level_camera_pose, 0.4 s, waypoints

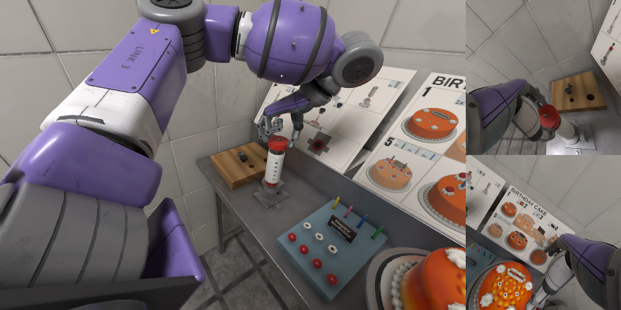R 360 72 37, 0 100 0, 85 0 53, 96, tips 15 -12 123, 21 106 124, 4 106 125, -13 107 122. L 117 236 401, -1 100 0, 84 1 -55, 46, tips 15 -14 125, 24 -75 126, 6 -74 125, -10 -44 56. Base. Head 58 35. Camera 458, 0 58 82, 100 0 0
R590518259500600500585500553096t500500500i500500500m500500500r500500500 L529559350499600500584501445046t500500500i500500500m500500500r500500500 B500500500 E500500

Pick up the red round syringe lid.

L529566350499600500584500445030t501484498i499508499m500507498r500501500
